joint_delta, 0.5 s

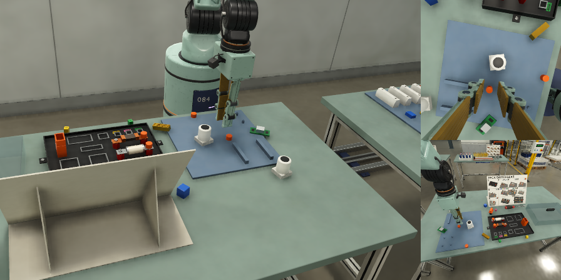R joints 14 24 124 -2 32 76, 606 -147 902, 0 -2 -100, -100 -3 0, 35. Torso joints 5. Base. Camera 1671 -719 1617, -74 37 -56, 38 92 10

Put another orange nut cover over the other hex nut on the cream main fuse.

R483527520520457499500 B500500500
